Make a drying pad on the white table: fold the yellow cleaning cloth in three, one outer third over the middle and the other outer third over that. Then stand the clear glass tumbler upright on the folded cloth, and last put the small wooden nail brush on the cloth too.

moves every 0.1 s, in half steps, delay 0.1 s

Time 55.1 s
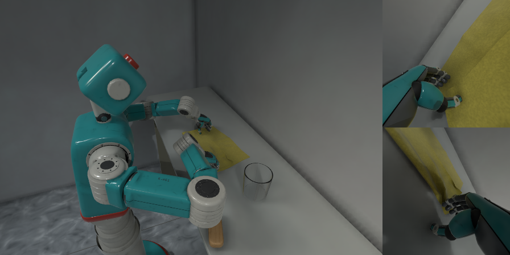C534 R511631383500600500586500550033t510509582i514552583m503552583r492552581l482553572e505593321 L512631440500600500414500449032t510490582i514448583m503448583r492448580l482447572e448610451

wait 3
Lt500512500i500488500m500488500r500488500l500489498
L498502500t500516500i500486501m500484500r500486500l500486496
L498504500r500488499
L498504498i500494499r500493499
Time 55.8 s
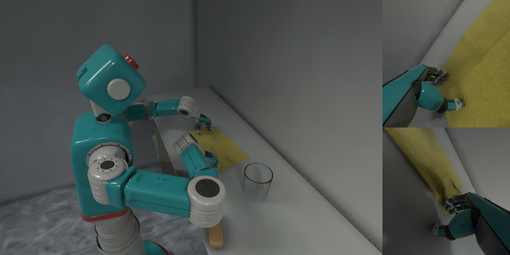C534 R511631383500600500586500550033t510509582i514552583m503552583r492552581l482553572e505593321 L512631440500600500414500449051t510499582i514438583m503438583r491438581l482437571e448610451

L498506498t500504499m500496499r500497500
Lt500504499m500496500
Lm500495500
Lt500504499m500495500
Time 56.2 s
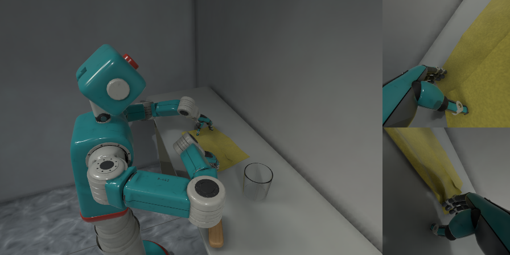C534 R511631383500600500586500550033t510509582i514552583m503552583r492552581l482553572e505593321 L512632440501600500414501449063t510506582i514432582m502434583r491432580l482434569e448610450

Lm500494500
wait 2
R508470505 L498476500t500488501i500513500m500511500r500511500l500509503
R521444512 L504452504t500487501l500511503
R547454529 L522454519500504500500t500488500i500511500r500511500l500511502
R570482542500502498500 L541472531500506502500t500492499i500505500m500505500r500504500l500503500
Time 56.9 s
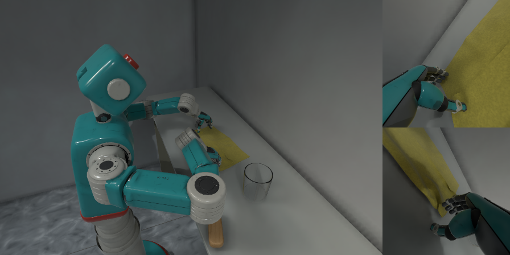C534 R513625384500600500587500550033t510509582i514552583m503552583r492552581l482553572e505590322 L513627441500600500414501450046t510498583i514442583m502441583r491440581l482442572e449609451

R583496550 L546488535500506502500t500498499i500504500m500504500r500505500
R585498550500502500500 L539496529500504500500t500497500m500502500l500500499
R585498550500502500500 L520498516t501492499i500505499m500503499
R581500547502504498500 Lt500497500i500502500m500501500
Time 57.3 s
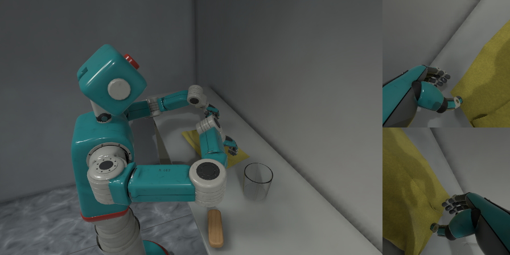C534 R532623396500600500587501549033t510509582i514552583m503552583r492552581l482553572e506590336 L522624448499600500412499453033t510491582i514448583m502447583r491447581l482446572e456605448

R570500542 Lt500501500i500499500
R555500532
R530500515
hold
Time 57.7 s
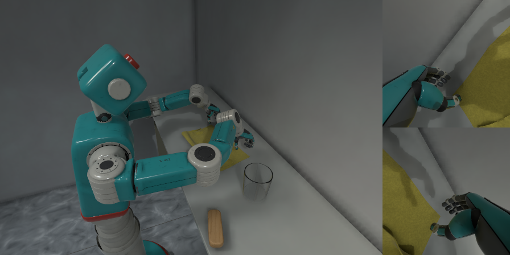C534 R545623404500600500588500548033t510509582i514552583m503552583r492552581l482553572e505590346 L523624448500600500412500453031t510489582i514449582m502448583r491448581l482447572e456605448

hold
hold
hold
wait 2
R494498495
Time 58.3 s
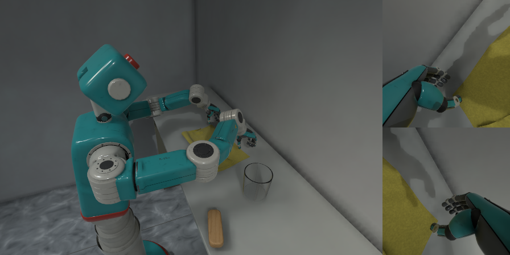C534 R547623405500600500588499548033t510509582i514552583m503552583r492552581l482553572e504590348 L523624448500600500412500453032t510490582i514448582m502448583r491448581l482447572e456605448

hold
hold
hold
R498510498 L500508496
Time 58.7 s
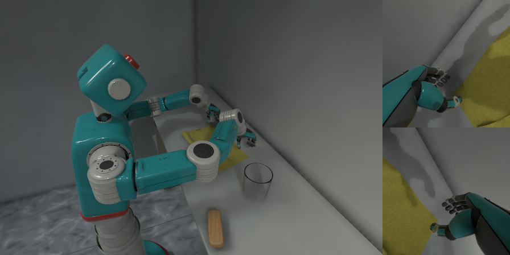C534 R547623405501600500588499548033t510509582i514552583m503552583r492552581l482553572e504590348 L523624448500600500412500453032t510490582i514448582m502448583r491448581l482447572e456605448

R500528498498500502500 L502524496
R500540498 L502534496
R498540498500500500500 L502536496
R498530498 L500528496500500498500
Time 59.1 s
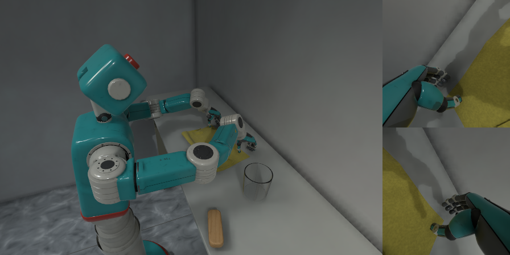C534 R547629405500600499588501547033t510509582i514552583m503552583r492552581l482553572e504592349 L523629448500600500412500453032t510490582i514448582m502448583r491448581l482447572e456607448

R496516496 L498514496
R496506496 L496504498
L498504498
hold
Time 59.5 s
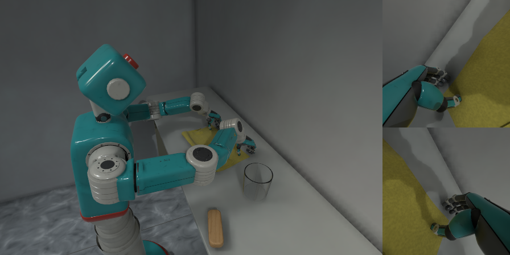C534 R547632405500600500588500548033t510510582i514552583m503552583r492552581l482553572e504595349 L523632448501600500412501453031t510489582i514448582m503447583r491448581l482447572e455609447

R496506498t500500501 Lm500501500
hold
Rt500505500i500495500m500495500r500494500l500495500 L498504498t500496500i500505500m500505500r500505500l500506500
hold
R498506496t501505500i500495500m500495500r500494500l500495500 Lm500505500r500506500l500505500
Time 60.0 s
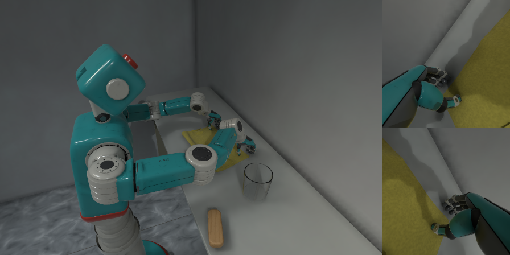C534 R547632405500600500588500548030t509511582i514551583m503549583r492549581l482551572e503595350 L524632448500600500412500453029t509489582i514451582m502450583r491450581l482450572e455609447

R498504496i500494500m500495500r500494500l500495500 Lt501496500i500504500m500505500r500506500l500505500
Rt501505500m500495500r500494500l500495500 Li500504500m500505500r500506500l500505500
Rt500505500i500493500m500495500r500494500l500495500 Lt501496500i500504500m500505500r500506500l500505500
Rt500505500i500493500m500495500r500494499l500495500 Lt501500500i500504500m500505500r500506500l500504500
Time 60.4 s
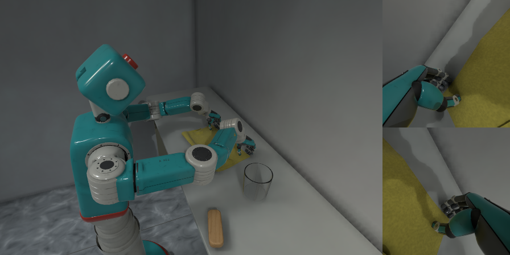C534 R547632405500600500588500548022t510514582i514547583m503543583r492542581l482545572e503595350 L524632448500600500412500453022t509488582i514456583m502456582r491458581l482456572e455609447

Rt500505500i500492499m500495500r500494499l500495500 Li500504500m500505500r500506500l500504500
Rt500505500i500490499m500495500r500494500l500495500 Li500504500m500505500r500506500l500504500
Rt500505500m500495500r500495500l500495500 Li500505500m500505500r500506499l500504500
Rt500506500i500493499m500495500r500495500l500494500 Li500505500m500505500r500506499l500504500
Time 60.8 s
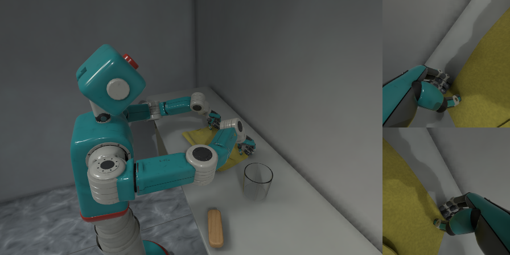C534 R547632405500600500588500548010t509518582i514539583m503537583r492535580l482538572e504595350 L524632448501600500412500453019t509489582i514458583m502462583r491465581l482461572e455609447

Rt501506500i500494500m500495500r500494500l500494500 Li500506499m500505500r500506500l500505500
Rt501507500i500495500m500495500l501495500 L496504498i500508499m500505500l500505500
Rt501508500i500495499m500495500l501496500 Li500508499m500505500l500505500
Ri500495498 Li500506499m500505500l501504500
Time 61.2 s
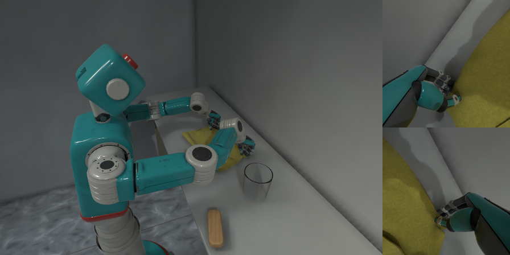C534 R547631405500600500588500548000t509522583i514533583m502531583r491529581l482532573e504595350 L524632448501600500412501453012t510488582i514463583m502468583r491471581l482467572e455609447

Rt501511497i499495498m500496499 L498504498i500506499l501502500
Rt502518494i498493497m501495497
Rt502522492i498491496m501494497 Li500503499
R498504496 L498504498t500494500i499500500
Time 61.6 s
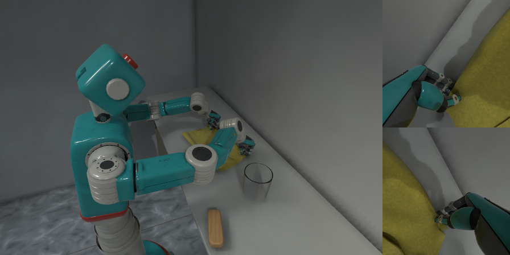C534 R547631405500600500588500548000t509523584i513531582m502530583r492528580l482530572e504594350 L524632448501600500412500453006t510488582i514470582m503473582r491472581l482470572e455609447

R498504496 Lt501489498i499502499m500501499
L498506500t501483497i499504498m501503499
R498506498 L498504500t501484496i499506497
Lm501502499
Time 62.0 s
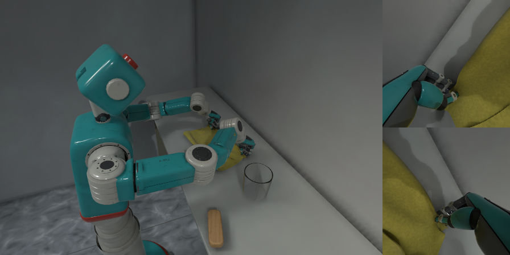C534 R547631405500600500588500548000t509523584i514532582m504530584r492528581l482530572e504594350 L524632448500600500412500453000t510482581i513471581m503474582r491472581l482470572e455609447

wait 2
Lt501487496i501506497
R494500495500500498500 L494498497502500498500
R487488490503500492500 L487484494505500494500
R477472485508500487500 L477468489507500489500
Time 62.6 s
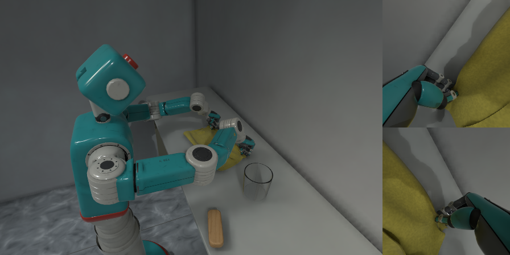C534 R547631405501600500588499548000t509523584i514532582m504530584r492528581l482530572e504594350 L523632448501600501412501453000t510481581i513471581m502473582r491472581l482470572e455609447

R466456480510500483500 L468454482508500483500
R460454477512500479500 L460452479510500479500
R458460475513500475500 L458458479513500475500
R460468475513500477500 L460468479513500475500
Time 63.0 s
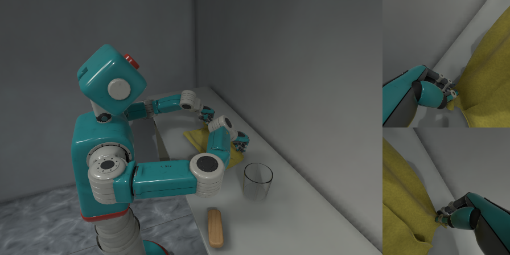C534 R541623401515599507587483547000t509523584i514532582m504530584r492528580l482530572e506593339 L517623445514599508413516454000t511480581i513471581m502473582r491472581l482470572e449608451

R464476480512500481500 L466476482512500479500
R474486485510500487500 L475484487508500487500
L487492492503500494500
R496498496500500498500 L496498498
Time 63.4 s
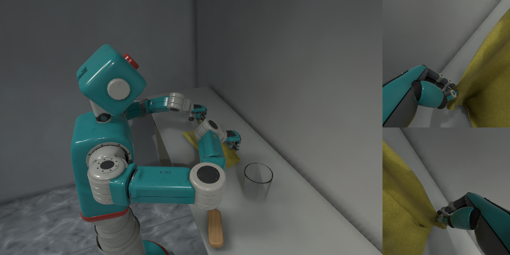C534 R535619398527595515584469545000t509523584i514531582m504530584r492528580l482530572e506593331 L511618442527595514416531455000t511480581i513470581m502473582r491472581l482470572e442608453

hold
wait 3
R500500498
hold
hold
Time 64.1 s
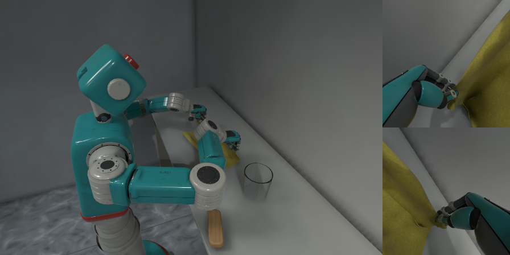C534 R535619398527595514584469545000t509523584i514531582m504530584r492528581l482530572e506593331 L511618442527595514416531455000t511480581i513470581m502473582r491472581l482470572e442608453

hold
R485504490502498496500 L485504490503498494500
R472508481505498492500 L472510483505498491500
R465516474506500487500 L462518476508498487500
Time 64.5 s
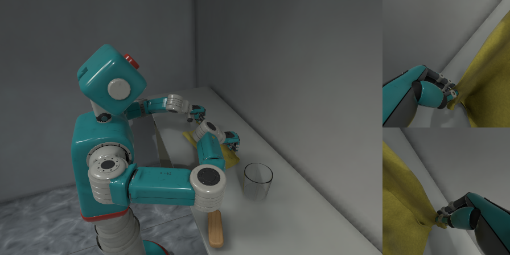C534 R533619397529594516583467545000t509523584i514531582m504530584r492528581l482530572e506593330 L510619441529594516417533455000t511480581i513470581m502473582r491472581l482470572e441609454

R461524473508500485500 L458524475510498485500
R460528475508498485500 L458528475510500485500
R464526478510500485500e494524479 L462528478508500485500
R470524481508500487500 L470524483507500489500
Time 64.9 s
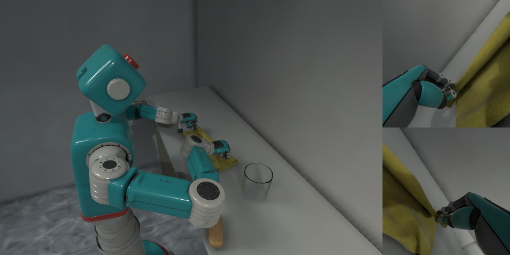C534 R526624392539590521578456544000t509523584i514531582m504530584r492528580l482530572e505598324 L502624436539589522422545457000t511480581i513470582m502473582r491472581l482470572e433611454

R477518485505500491500 L479520488505500491500
R487510492 L489510493
hold
hold
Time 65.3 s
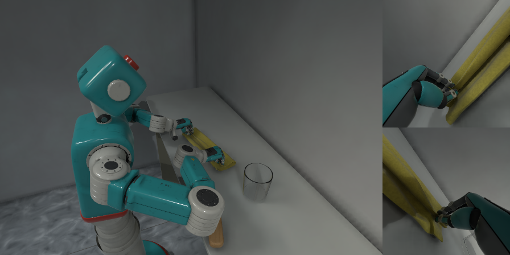C534 R522627390544587524576450542000t509523584i514531582m504530584r492528580l482530572e504602322 L498628434544586524424550458000t511480581i513470582m502473582r491472581l482470572e429614454

hold
Rt502519493i499493497m499495497r500502500l499502500 Lt500490497i500505498m501501499r500498500l499499500
Rt501507497i500502500m499504499r499507500l497508501 Lt500497499i500496501m500492501r499491501l497492501
Rt501495498i501513501m499515499r499515501l498516501 Lt499505501i500485502m499485501r499483501l498484501
Rt501490499i502517501m500517500r500518500l499518500 Lt499508501i501482501m500481500r500482500l500483500
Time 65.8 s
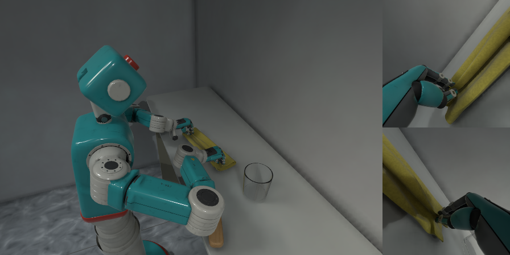C534 R522627390543587524576450542000t509523583i513533583m502532583r491532580l480534573e504602322 L498628434544586524424550458000t511479581i514468582m503468583r491467581l480466573e429614454

Rt501488499i501516499m500514499r500511500l501511499 Li500485500r501490499
Rt500492500i500508499r501508499l501505499 Lr501494499l501494499
R498500498t500497500m500503500l501503499 Li499498500l501497499
hold
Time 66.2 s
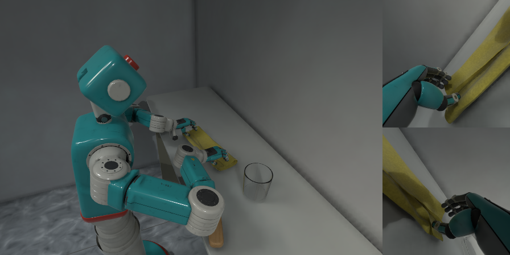C534 R522627390543587524576450542026t510513582i514549583m502548582r491548580l481549572e504602322 L498628434544586524424550458025t510486582i514451583m503452583r491452580l481451572e429614454

hold
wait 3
R498498498498500504500 L496498498498500504500
R498498498495500511500 L496498498495500511500
R498498498490500519500 L498498498490500519500
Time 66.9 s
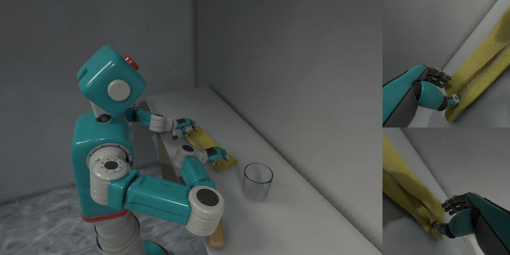C534 R522628390541588523577453543027t510513582i514549583m502549583r492549580l481551572e504602322 L498628434542588523423548458026t510487582i514451583m503451583r491451580l482450572e429613454

R498498498487500525500 L498498498487500527500
R498498498485500528500 L498498498485500530500e528486503
R498498498483500530500 L498498498483500530500
R487500492483500528500 L487498494483500528500
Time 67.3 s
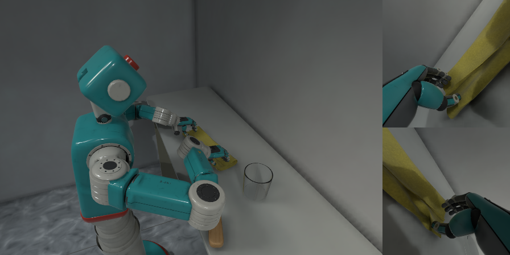C534 R522628390524596513584472546027t510513582i514549583m502549583r492549580l481551572e505599323 L498628434524596514416528454026t510487582i514451583m503451583r491451580l482450572e433612454

R470500485485500526500 L472500485485500526500
R464488480490500521500e502478498 L464488480489500523500
R470470483492500515500e502472498 L472468483492500517500
R481454488495500511500 L481454488495500509500
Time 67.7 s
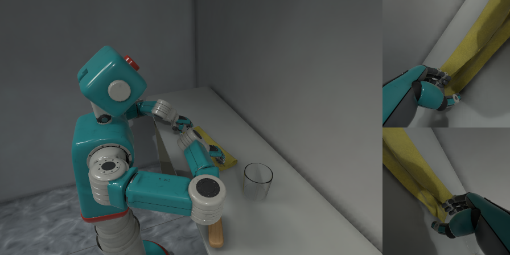C534 R516626387507600504587492548027t510513582i514549583m502549583r492549580l481551572e505595323 L492626431506600504413507452026t510487582i514452583m503451583r491451580l482450572e436610455

R492448495497500506500 L491448493498500504500e522472504
R498458498 L496458498e515472506
hold
hold
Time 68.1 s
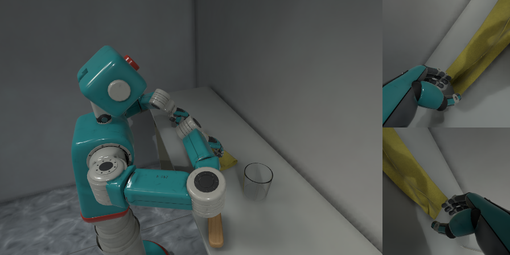C534 R515617386503600502588496548027t510513582i514549583m502549583r492549580l481551572e506589323 L490617430503600502412504452026t510487582i514451583m503451583r491451580l482450572e439604456

hold
L498498498
R500500500t500495500i500505500m500505500r500505500l501505500 L500500498t500505500i500495500m500495500r500495500l500495500
R507508507500498502500t500491500i500509500m500509500r500509500l501508500 L508508501500500502500t500510500i500490500m500490500r500490500l500490500
R515518514498496502500 L516518504498498504500
R522526521498496504500 L524526505498496504500
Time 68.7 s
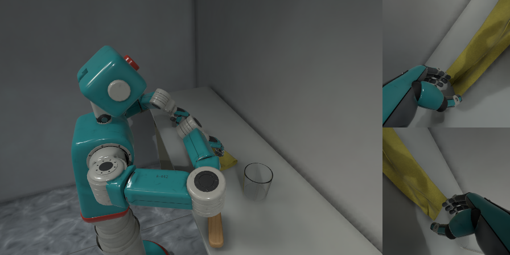C534 R516619387502600502587497549039t510507582i514556583m502555583r492556580l482557572e506590325 L492619430502600502413503452039t510493582i514445583m503445583r491444581l481442572e440605455

R524532523498496504500 L524532505498496504500t500502500
R513532511l500501500 L512532501
R496528500 L496530496
R485522492 L487522490
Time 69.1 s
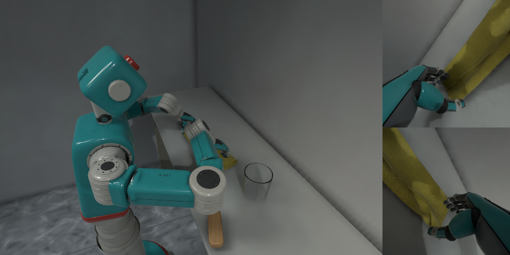C534 R520625391500600500586500551044t510504582i514558583m502558583r492558580l482559572e506593327 L496625431500600500414500450045t510497582i514442583m503442583r491441580l482440572e441608454

R483518488 L483518488
R483514488 L483514488
R485512490 L485510490
R487510492 L487508492
